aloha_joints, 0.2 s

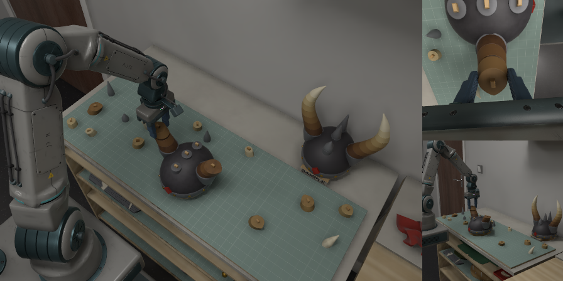R joints -30 21 -23 120 12 41 89, 474 76 190, 1 0 -100, -100 0 -1, 46. Torso joints 558. Base. Camera 9 -441 1042, 49 34 -80, 59 -80 2
[-0.525, 0.364, -0.402, 2.088, 0.210, 0.721, 1.557, 0.42, 0.558, 0.000, 0.000, 0.000]

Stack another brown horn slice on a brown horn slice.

[-0.540, 0.384, -0.425, 2.092, 0.236, 0.707, 1.531, 0.34, 0.558, 0.000, 0.000, 0.000]
